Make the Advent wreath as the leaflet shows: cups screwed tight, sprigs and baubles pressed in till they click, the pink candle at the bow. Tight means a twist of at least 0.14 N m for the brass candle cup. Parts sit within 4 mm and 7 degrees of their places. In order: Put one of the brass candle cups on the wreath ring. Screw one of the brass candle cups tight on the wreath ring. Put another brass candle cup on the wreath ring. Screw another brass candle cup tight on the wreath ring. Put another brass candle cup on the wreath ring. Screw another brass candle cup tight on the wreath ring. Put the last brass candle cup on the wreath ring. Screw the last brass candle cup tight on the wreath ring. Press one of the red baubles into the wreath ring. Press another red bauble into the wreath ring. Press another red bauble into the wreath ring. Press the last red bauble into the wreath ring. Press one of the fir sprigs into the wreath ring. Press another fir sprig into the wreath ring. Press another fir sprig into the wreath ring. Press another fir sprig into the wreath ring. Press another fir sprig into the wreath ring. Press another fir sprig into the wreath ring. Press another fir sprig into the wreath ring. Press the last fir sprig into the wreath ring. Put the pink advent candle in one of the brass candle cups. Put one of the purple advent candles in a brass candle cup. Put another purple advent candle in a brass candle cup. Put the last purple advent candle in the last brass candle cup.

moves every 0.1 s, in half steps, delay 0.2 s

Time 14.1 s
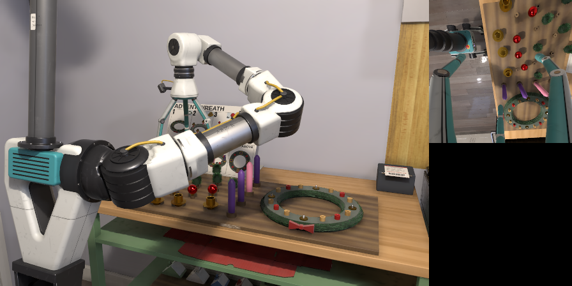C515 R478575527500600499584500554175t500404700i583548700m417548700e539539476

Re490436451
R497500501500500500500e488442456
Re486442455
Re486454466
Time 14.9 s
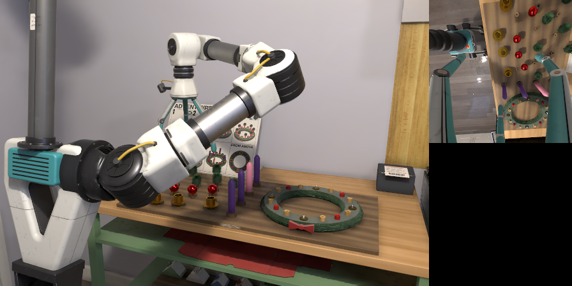C515 R478575527500600499584500554175t500404700i583548700m417548700e534517461

R496504500t500502500i498499500m502499500
R492510503t500508500i493496500m507496500
R490520504t500512500i490494500m510494500
R489526506t500511500i490494500m510494500e501506507
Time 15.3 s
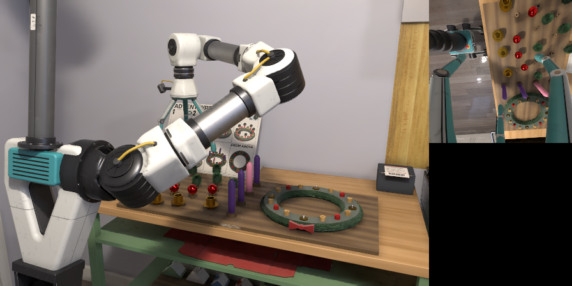C515 R478575528500600499584500554175t500406700i582547700m418547700e534517461

R485540509t500511500i490495500m510495500e503510510
R485556511t500511500i490495500m510495500e503514514
R485568511500498500500t500511500i491495500m509495500
R487572512t500511500i491494500m509494500
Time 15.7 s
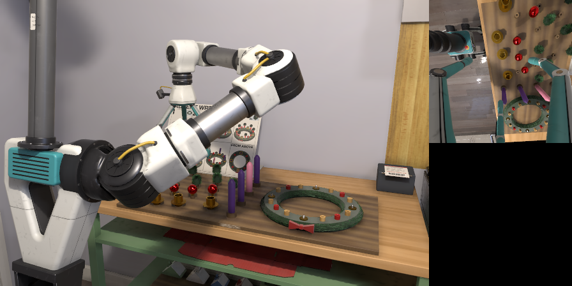C515 R476581529500600499584500554143t500422700i567539700m433539700e534517462

R483572510t500511500i491494500m509494500
R482574508t500511500i490494500m510494500
R482572508500498500500t500511500i490494500m510494500e504524521
R485568509t500511500i490494500m510494500
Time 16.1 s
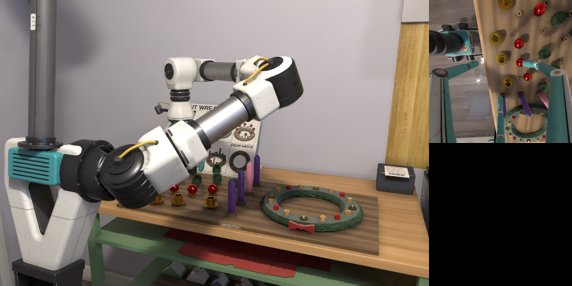C515 R474593531500600499584500554114t500437700i555532700m445532700e535521466

R488562508t500511500i490494500m510494500
R490556509t500512500i490494500m510494500
R490546504t500512500i490494500m510494500
R489536506502498501500t500512500i489494500m511494500
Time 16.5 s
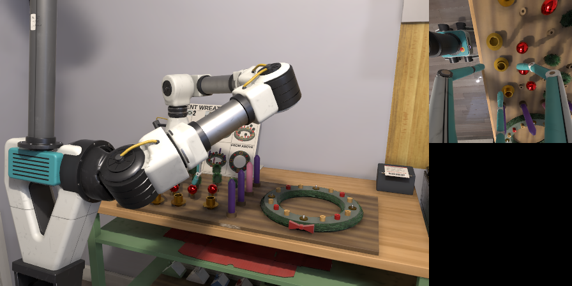C515 R472605533501600499583500555083t500453700i542524700m458524700e535525471

R488530504t500512500i489494500m511494500
R490524504t500502499i498499499m502499499
R493516501t500513497i484491496m515491496
Rt500503500i497499500m503499500
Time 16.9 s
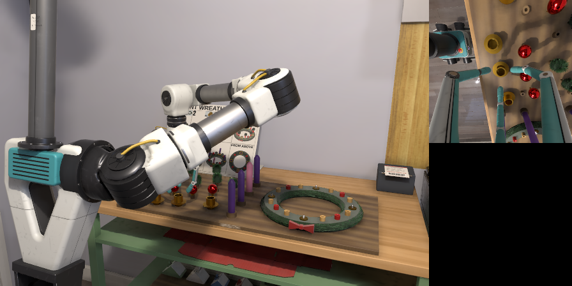C515 R470612534500600499583500556052t500469700i528516700m472516700e535528474

Rt500499501i500500501m500500501
Rt500497502i504502502m497502502
hold
Rt500501500
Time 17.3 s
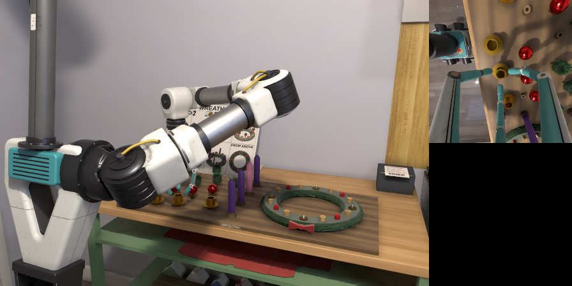C515 R470614534500600499583500556045t500471699i524514699m475514699e535529475

hold
hold
R498498499
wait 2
R497512501e499502502
R497528501
R497532501
R498526499
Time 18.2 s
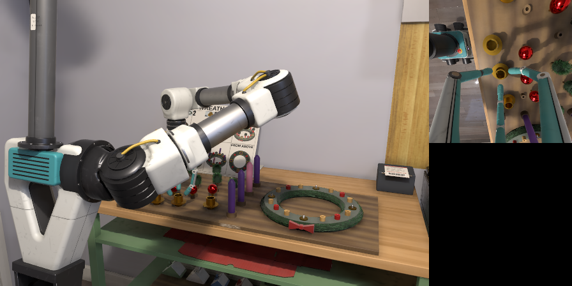C515 R470615534500600499583500556043t500472700i524514700m476514700e535529475

R498512499
R496504498
hold
hold
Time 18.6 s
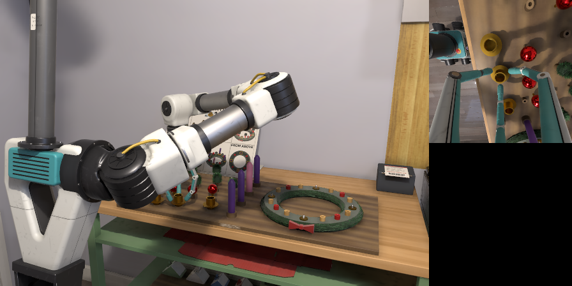C515 R470619535500600499583500556043t500472700i524514700m476514700e535530476

hold
Rt500506500i495497500m505497500
Rt500512500i490494500m510494500
Rt500505499i494497499m506497499
Rt500501500i499499500m501499500
Rt500501500i499500500m501499500
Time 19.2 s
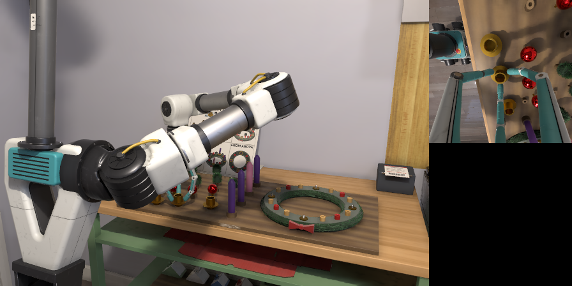C515 R470620535500600499583500556031t500479700i519511700m481511700e535530476

Rt500508499i492495498m508495498
Rt500511497i486492496m514492496
Ri488493496m512493496
Rt500511496i487492495m513492495
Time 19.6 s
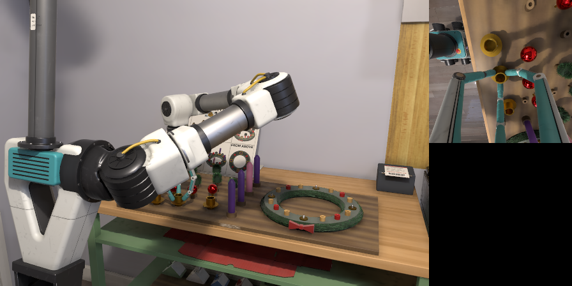C515 R470620535500600499583500556025t500481700i516510699m484509700e535530476

hold
Ri486491495m514492495
hold
Ri486490494m514492494
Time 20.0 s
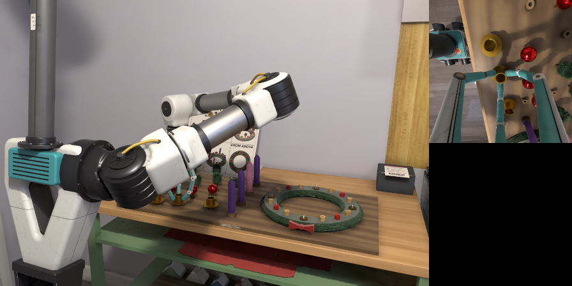C515 R470620535500600499583500556023t500482699i515510699m484509699e535530476

Rt500511497i485490494m515491494
R498484499
R498460499t500512496i484490494
R505424498m515491494
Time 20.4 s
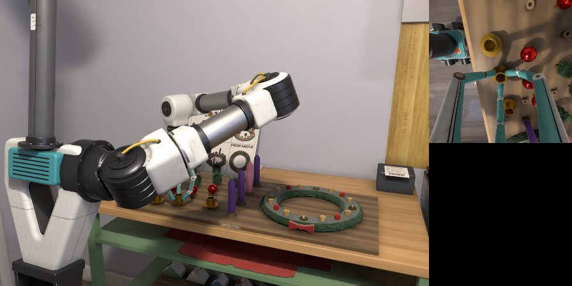C515 R470620535500600499583500556023t500482699i516509699m485509699e535530476

R516388492t500513496i483490493m516491494e504466458
R538370485e511466440
R564370474t500514496i482489493m517490493e521474422
R595390463i482488493m518489493e533496408
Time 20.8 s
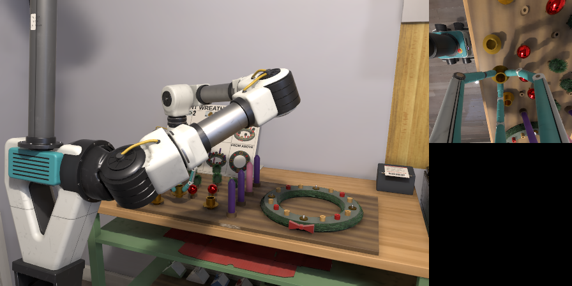C515 R471609534500600499583500556023t500482699i515509699m485509699e535527473

R619412451e543516394
R635438445498498499500e546536391
R641460440e544548392
R643480441e538556401
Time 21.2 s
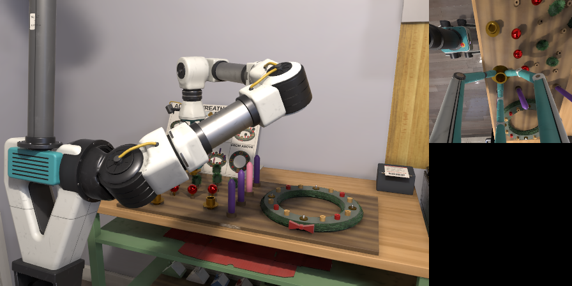C515 R486590529500600500583500556023t500482699i515509699m485509699e539524457

R646492443499500497500e532560405
R646500443e527562407
R645508440e520562413
R643518441e516564418
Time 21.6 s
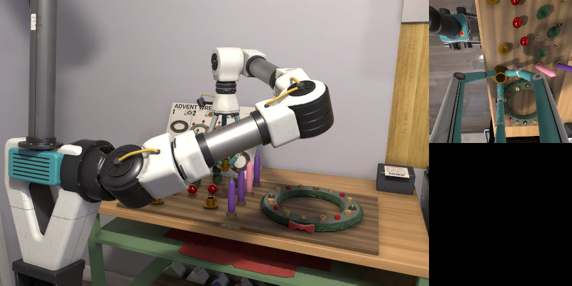C515 R511585518499600500582501557023t500482699i515509699m485509699e546533439

R641530445e511562425
R640540449
R634552446
R620564449499498497500
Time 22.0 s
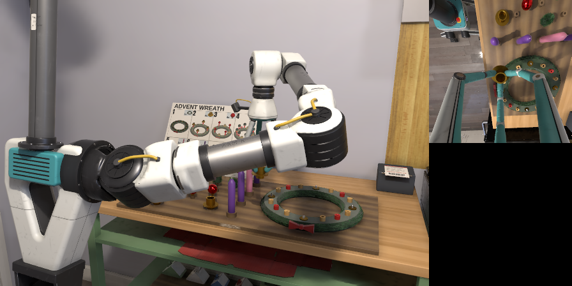C515 R536588508499600500582501557023t500482699i515509699m485508699e549544424

R600576456
R568578469
R537568483
R513546490
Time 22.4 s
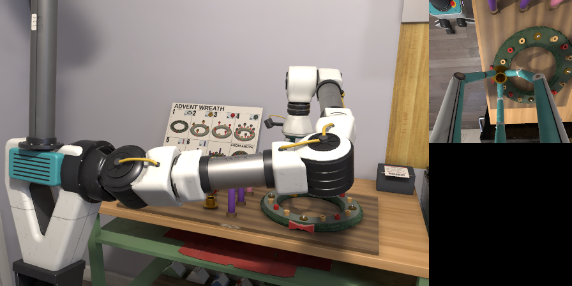C515 R558598499499600499582501557023t500482699i515509699m485508699e549554415

R502522496i482487492m518491493
hold
hold
R496498500
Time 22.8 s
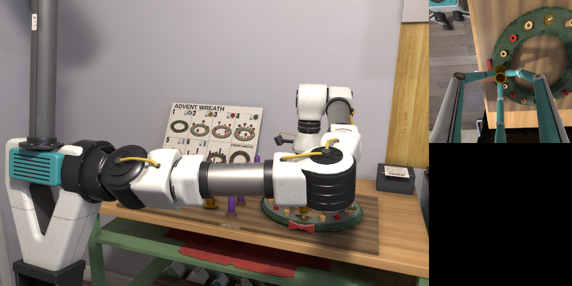C515 R563608497500600499582500557023t500482699i515509699m485508699e549558411

hold
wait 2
R499498497
R501500498
R501504498
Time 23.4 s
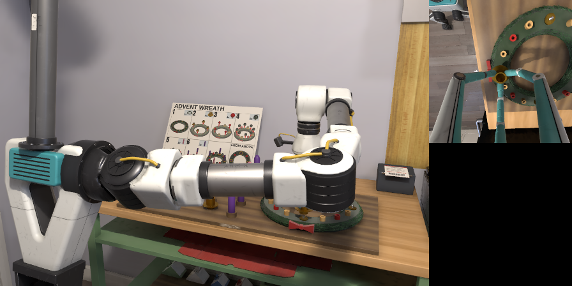C515 R563609497500600499582500557023t500482699i516509699m485509699e549559411

R499508497
R498510499
R498510499
R498510499
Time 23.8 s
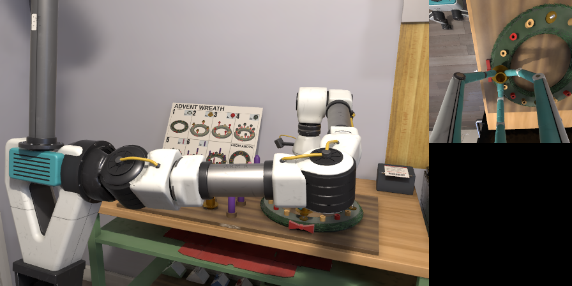C515 R563610497500600499582500557023t500482699i516509699m485509699e549559411

R498510499
R498508499
Ri481489492
R498496499
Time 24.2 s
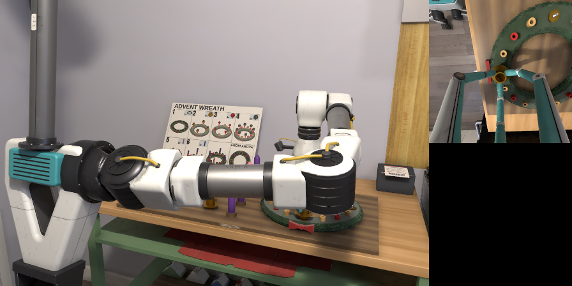C515 R563612497500600499582500557023t500481699i516508699m486508699e549560411

hold
hold
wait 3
R498498499500520500500
R498498499500544500500
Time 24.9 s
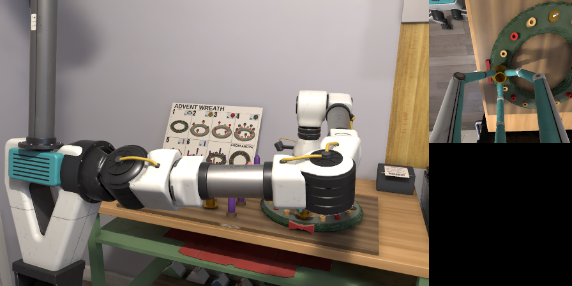C515 R563612497500600499582500557023t500481699i516508699m486508699e549560411

R498498499500582500500m516490494
R498498499501612498500
R498498499501634498500
R499498497500642500500
